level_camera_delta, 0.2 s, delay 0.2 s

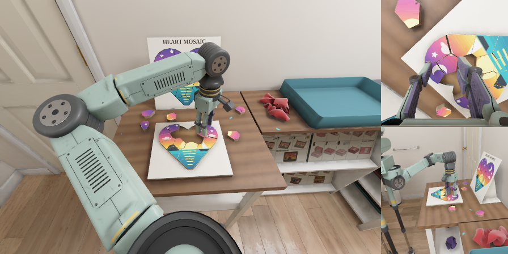R 58 403 399, 0 100 0, -59 0 -81, 48. Base. Head -5 46. Camera 1317, 0 72 70, 100 0 0

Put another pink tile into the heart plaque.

R552498544500455500500 E499500
